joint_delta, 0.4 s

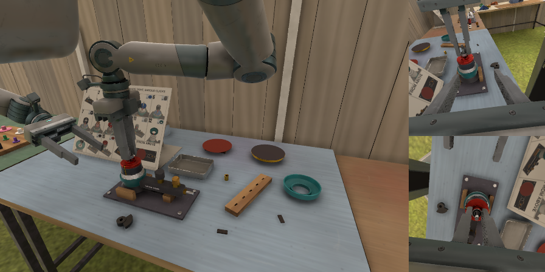R joints 59 10 -102 125 -125 95 22, 306 34 135, 0 -1 -100, 100 9 0, 21. L joints 9 68 -67 119 131 -27 71, 271 158 130, 0 -92 -40, -100 0 1, 78. Torso joints 938. Base. Camera -105 -379 431, 83 36 -42, 39 -92 -2

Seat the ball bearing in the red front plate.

R495502495494491494495494
